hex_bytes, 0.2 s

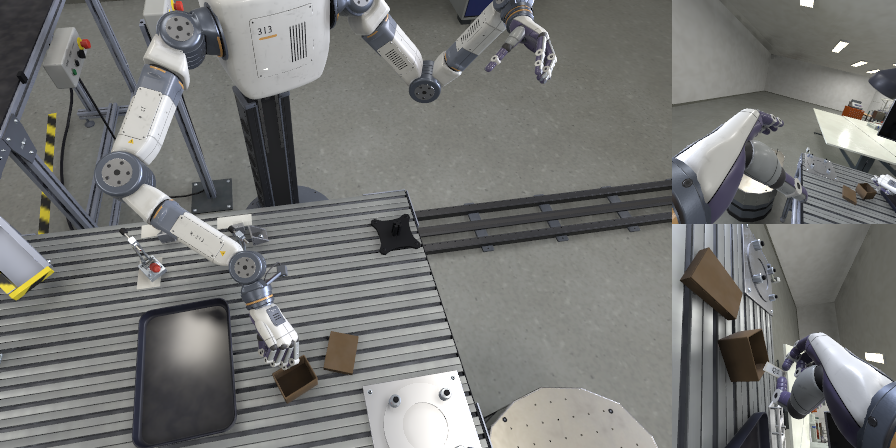R -114 900 233, -20 75 -64, 83 -21 -51, 4, tips 18 32 107, 19 58 109, 6 44 65, -10 42 57, -22 41 52. L 405 551 786, -48 47 -74, -64 39 66, 96, tips 15 12 123, 21 -106 124, 4 -106 125, -13 -107 122, -28 -104 102. Base. Camera 1001, 2 83 56, 100 -2 0

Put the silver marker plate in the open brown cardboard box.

83788E8117397F4655FF9800800800800800800800800800800800800800800800800800800800800800000800800800800800800800800800800800800800800800800800800
